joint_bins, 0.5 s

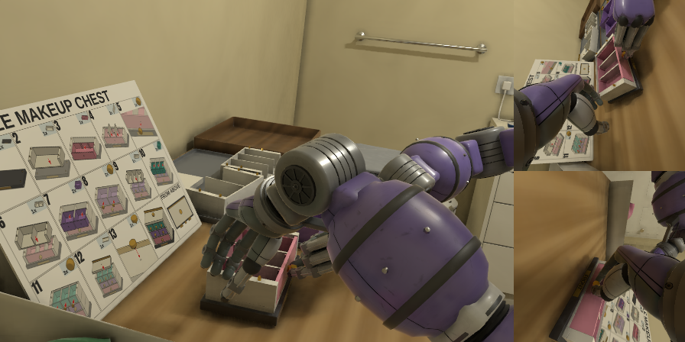R joints 92 32 -77 100 37 -32 -37, 607 40 47, 81 10 -57, -12 99 0, 1, tips 17 35 124, 16 58 125, 6 45 62, -10 43 56. L joints 82 28 -25 83 53 -76 -51, 671 184 87, 39 18 -90, -42 91 0, 36, tips 15 -21 124, 21 -73 125, 4 -72 125, -13 -72 121. Torso joints 333. Base. Camera 500 728 426, 24 -92 -32, -95 -28 9

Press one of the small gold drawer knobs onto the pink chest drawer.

125 130 130 134 123 125 131 1 127 120 132 126 137 132 128 128 128 128 128 128 128 128 128 129 128 128 128 96 128 128 128 128 128 128 128 128 128 128 128 128 128 128 128 128
